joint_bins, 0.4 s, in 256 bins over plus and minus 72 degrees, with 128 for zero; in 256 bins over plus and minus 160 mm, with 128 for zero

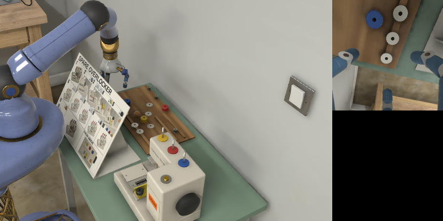R joints 13 59 43 93 -50 50 -102, 546 138 76, -1 -1 -100, -89 47 0, 87, tips 0 -57 147, 41 24 147, -43 25 147. Torso joints 572. Base. Camera -288 -1024 1037, 57 56 -61, 72 -69 4

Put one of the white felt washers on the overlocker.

125 135 123 125 124 123 129 94 128 138 126 117 122 118 138 122 117 128 128 128 128
